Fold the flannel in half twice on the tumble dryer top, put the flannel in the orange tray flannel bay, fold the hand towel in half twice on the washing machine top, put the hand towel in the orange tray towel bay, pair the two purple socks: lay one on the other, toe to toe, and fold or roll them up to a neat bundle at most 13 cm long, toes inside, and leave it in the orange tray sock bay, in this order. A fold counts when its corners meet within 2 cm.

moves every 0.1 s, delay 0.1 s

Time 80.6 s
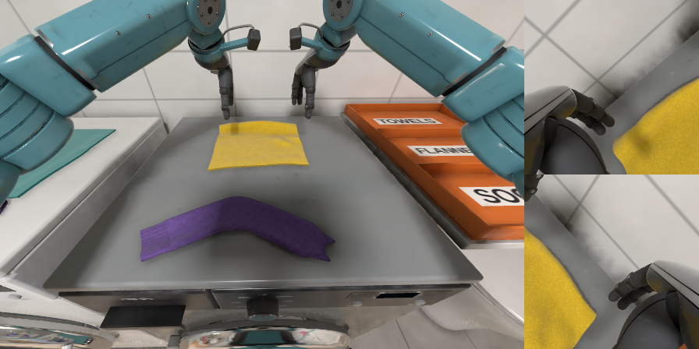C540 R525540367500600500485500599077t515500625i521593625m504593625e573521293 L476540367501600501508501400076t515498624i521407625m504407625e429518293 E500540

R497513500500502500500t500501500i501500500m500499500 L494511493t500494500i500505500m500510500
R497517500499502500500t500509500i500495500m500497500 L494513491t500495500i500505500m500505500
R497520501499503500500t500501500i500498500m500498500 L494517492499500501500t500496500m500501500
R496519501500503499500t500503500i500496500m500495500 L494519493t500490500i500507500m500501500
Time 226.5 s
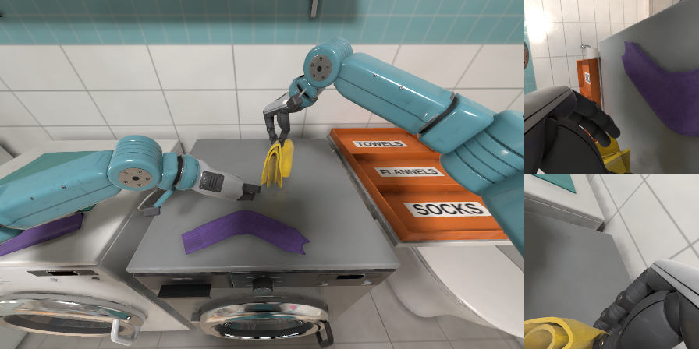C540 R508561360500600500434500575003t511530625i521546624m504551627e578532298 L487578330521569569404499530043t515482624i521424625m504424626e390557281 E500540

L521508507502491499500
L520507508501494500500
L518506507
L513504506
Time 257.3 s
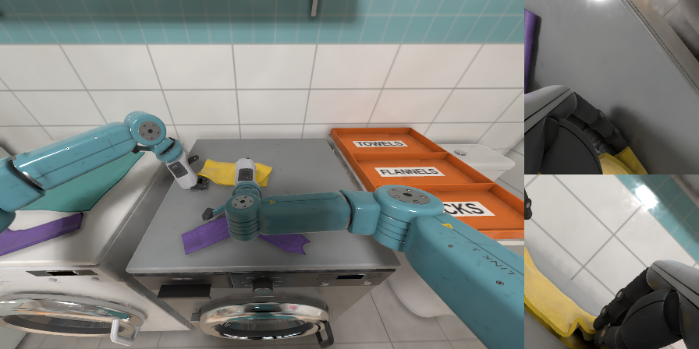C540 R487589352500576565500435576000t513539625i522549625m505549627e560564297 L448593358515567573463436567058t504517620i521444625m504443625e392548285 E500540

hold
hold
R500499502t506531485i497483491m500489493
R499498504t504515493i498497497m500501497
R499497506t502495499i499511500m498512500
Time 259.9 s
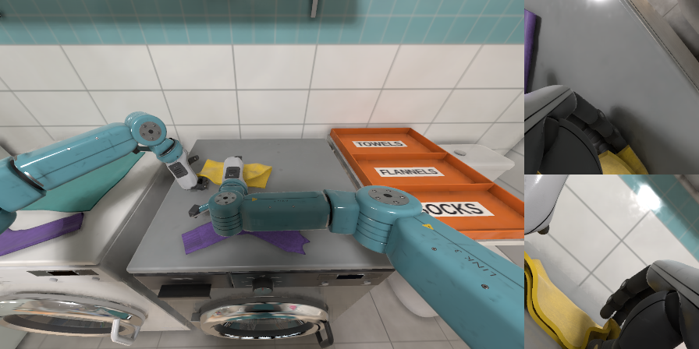C540 R477589355500576565501435576025t515526624i521566625m504567625e550564297 L448593358515567573463436567058t504517620i521444625m504443625e392548285 E500540

R488500499
R488500500i501501500
R488500501e487497499
R488500501m501500501
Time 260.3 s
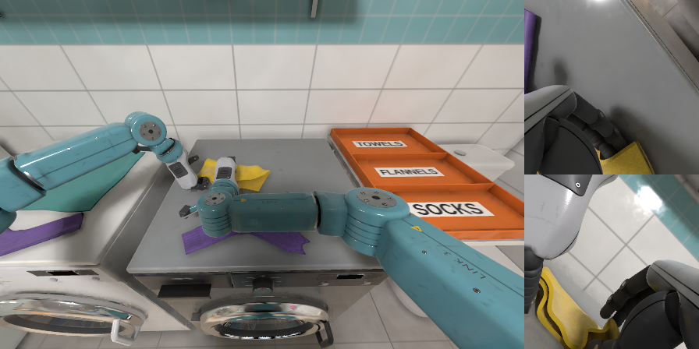C540 R472589355500576565501435576026t515526624i522567625m504567625e545564296 L448593358515567573463436567058t504517620i521444625m504443625e392548285 E500540

R489499501
R491499501i499500500
R493499501m500500499
R496500501
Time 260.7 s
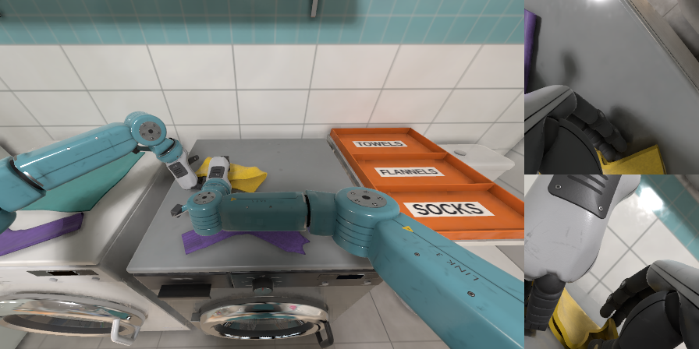C540 R468589356500576565501435576026t515526624i521567625m505567626e541563296 L448593358515567573463436567058t504517620i521444625m504443625e392548285 E500540

Rm499501499
hold
hold
R500500500
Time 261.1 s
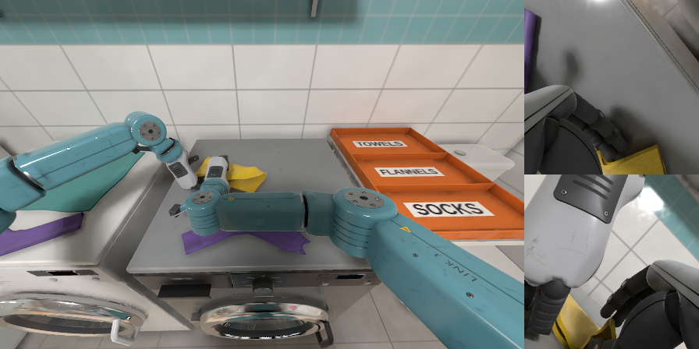C540 R468589356500576565501435576026t515526624i521567625m504568625e540563295 L448593358515567573463436567058t504517620i521444625m504443625e392548285 E500540

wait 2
L499502501
L499504502
L499503504
L500501506
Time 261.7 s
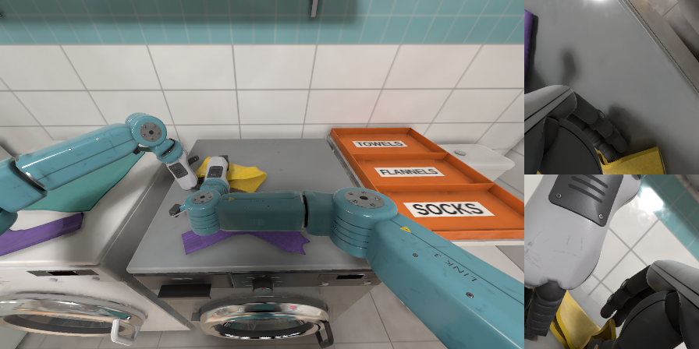C540 R468589356500576565501435576026t515526624i521567625m504568625e540563296 L448594359515567573463436567058t504517620i521445625m504443625e393549285 E500540

L500501507i500498501
L501501507
L501500505i500497502
Li501495502
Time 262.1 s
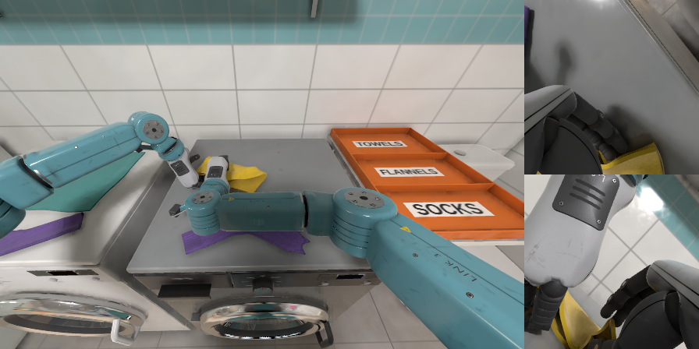C540 R468589356500576565501435576026t515526624i521567625m504568625e540563296 L448594361515567573463436567058t504517620i521445625m504443625e395549287 E500540

Li501495502
Li501494501
Li501494501
Li501492500
Li500493500
L500500499i500494500
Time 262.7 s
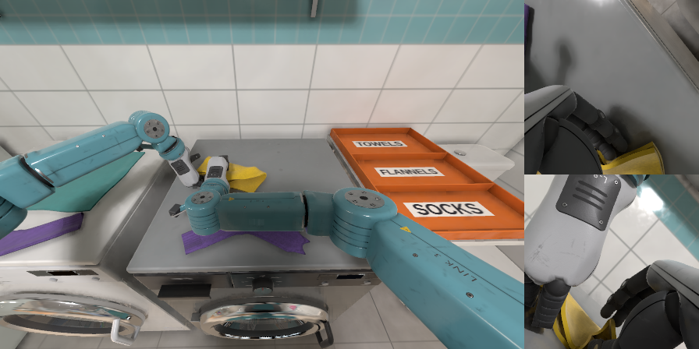C540 R468589356500576565501435576026t515526624i521567625m504568625e540563295 L448594361515567573463435567059t504517620i522444625m504443625e395548287 E500540

L500499497i499495502
L500495497i499501501
L500490499i499508499
L501486502i500508499
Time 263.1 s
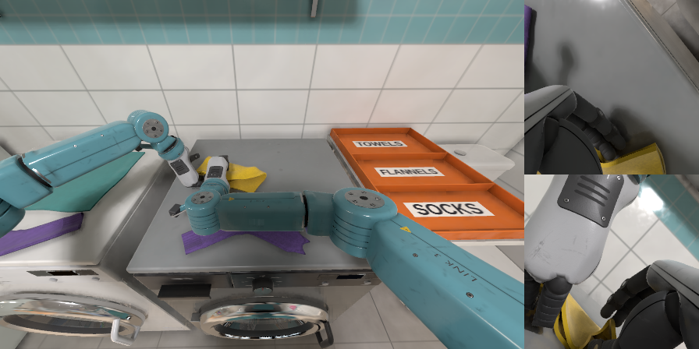C540 R468589356500576565501435576026t515526624i521567625m504568625e541563295 L448592361515567573463435567060t504517620i521441626m504443625e394548287 E500540

L503484504i501503500
L504487508i501498501
L505492512
L506497515i500498500
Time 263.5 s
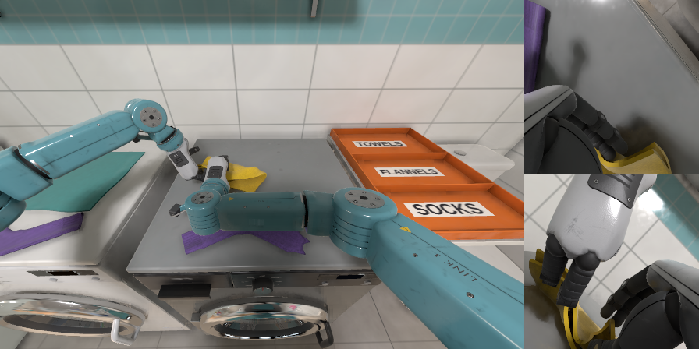C540 R468589356500576565501435576026t515526624i521567625m504568625e540563296 L450587363515567573463436567057t504517620i521446625m504443625e398545289 E500540

L505500516
L504503515
L504507513
L503510510
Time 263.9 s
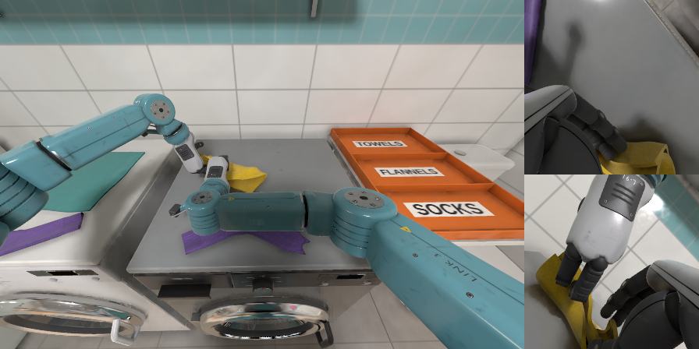C540 R468589356500576565501435576026t515526624i521567625m504568625e540563295 L452587369515567573463436567058t504517620i521445625m504443625e404546293 E500540

L501512506
L500510503
L500508501e500500500
L500506500
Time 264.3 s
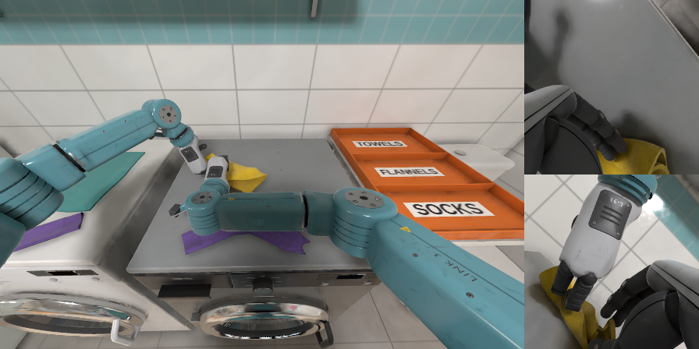C540 R468589356500576565501435576026t515526624i521567625m504568625e540563296 L452591372515567573463436567057t504517620i521446625m504443625e405547293 E500540

hold
L500501500
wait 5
L500501500
hold
hold
L500501501
hold
hold
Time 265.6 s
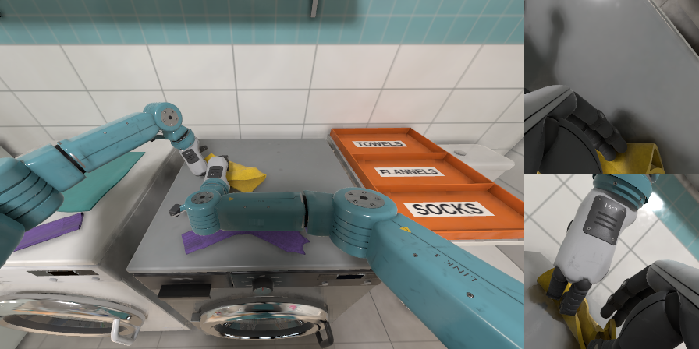C540 R468589356500576565501435576026t515526624i521567625m504568625e540563296 L452592372515567573463436567057t504517620i521446625m504444625e405547293 E500540

Rt500501500i500499500m500499500 L500501500
R500501501t500505500i500496500m500496500
Ri500496500
R500502501i500495500m500496500
Rt500504500i500495500m500496500
Rt500504500i500495500m500496500
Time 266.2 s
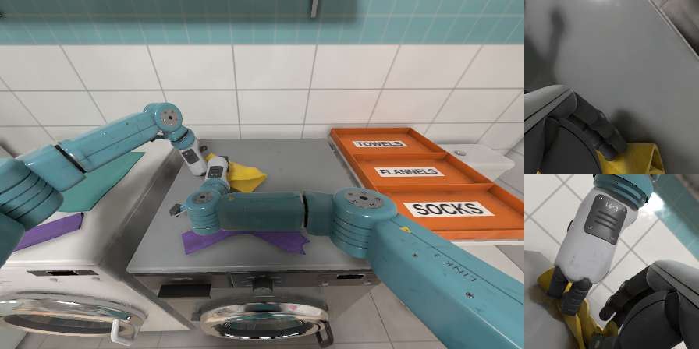C540 R468589356500576565501435576017t515531624i521563625m504564625e540564295 L452592372515567573463436567057t504517620i521446625m504444625e405547293 E500540

Rt500504500i500495500m500496500
Rt500505500i500495500m500495500
Rt500505500i500495500m500495500
Rt500506500i500494500m501494500
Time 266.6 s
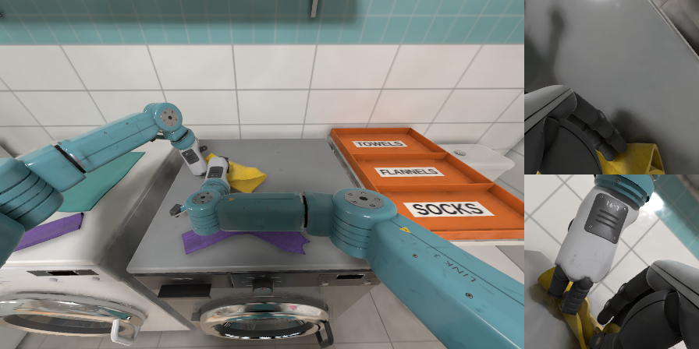C540 R468589356500576565501435576011t516533625i521557626m504561626e540564295 L452592372515567573463436567057t504517620i521446625m504444625e405547293 E500540

Rt500503499i500494500m501493499
Ri500494499m501497498
Ri500493498
Rt501518495i499491496m500492496
